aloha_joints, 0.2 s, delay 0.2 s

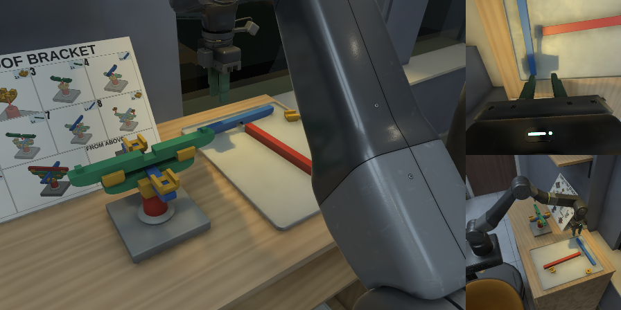R joints 10 56 50 0 74 78, 703 -176 135, 0 0 -100, -100 -4 0, 32. Torso joints 405. Base. Camera 49 217 488, 68 -46 -57, -55 -84 2
[0.169, 0.982, 0.865, 0.000, 1.296, 1.365, 0.29, 0.405, 0.000, 0.000, 0.000]

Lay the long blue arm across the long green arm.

[0.237, 1.170, 0.647, -0.001, 1.323, 1.295, 0.29, 0.405, 0.000, 0.000, 0.000]
